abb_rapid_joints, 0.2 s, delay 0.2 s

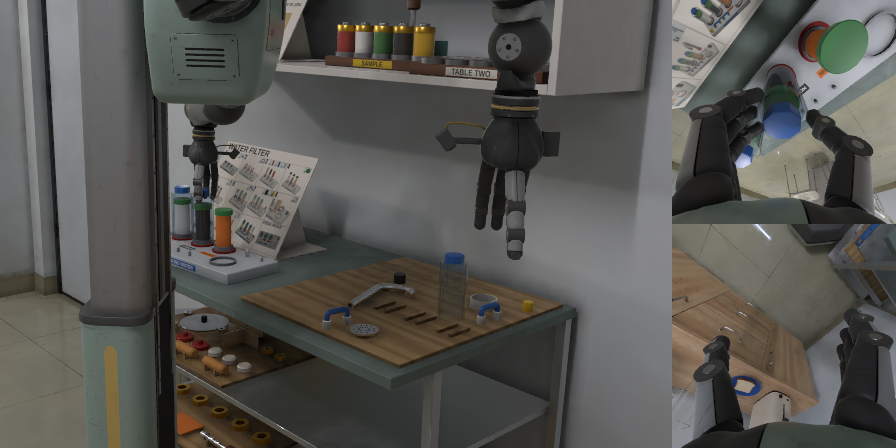R joints 116 53 -126 115 -70 8 59, 467 -300 363, 0 0 -100, 0 100 0, 126, tips 0 -75 145, 23 74 147, 0 74 147, -23 74 147. L joints -21 38 118 46 -21 -89 -3, -155 798 168, -4 -3 -100, -2 -100 3, 54, tips 0 35 145, 23 -31 146, 0 -37 147, -23 -31 146. Torso joints 946. Base. Camera 288 -1331 614, -4 97 -23, 100 4 2
T_ROB_R: MoveAbsJ [116.0,53.0,-126.5,115.4,-70.0,7.5,58.8], vmax, fine, tool0;
T_ROB_R: g_MoveTo 126.1;
T_ROB_R: Set_thumb [0.0,-75.3,145.1];
T_ROB_R: Set_index [23.0,73.7,146.7];
T_ROB_R: Set_middle [0.0,73.7,146.7];
T_ROB_R: Set_ring [-23.0,73.7,146.7];
T_ROB_L: MoveAbsJ [-21.5,37.6,118.4,45.6,-20.8,-88.8,-2.7], vmax, fine, tool0;
T_ROB_L: g_MoveTo 54.1;
T_ROB_L: Set_thumb [0.0,34.7,144.6];
T_ROB_L: Set_index [23.0,-30.6,146.1];
T_ROB_L: Set_middle [0.0,-37.1,146.8];
T_ROB_L: Set_ring [-23.0,-30.6,145.9];
Set_torso [946.2];
Set_base [0.0,0.0,0.0];

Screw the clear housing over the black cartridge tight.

T_ROB_R: MoveAbsJ [115.9,52.9,-126.5,115.4,-69.9,7.4,58.8], vmax, fine, tool0;
T_ROB_R: Set_index [23.0,73.6,146.8];
T_ROB_R: Set_middle [0.0,73.6,146.8];
T_ROB_R: Set_ring [-23.0,73.6,146.8];
T_ROB_L: MoveAbsJ [-27.6,38.6,119.8,39.9,-44.3,-82.4,-31.1], vmax, fine, tool0;
T_ROB_L: g_MoveTo 39.7;
T_ROB_L: Set_thumb [0.0,27.0,143.9];
T_ROB_L: Set_index [23.0,-29.6,146.1];
T_ROB_L: Set_middle [0.0,-29.0,145.8];
T_ROB_L: Set_ring [-23.0,-30.5,146.9];
Set_base [-0.1,0.1,0.0];
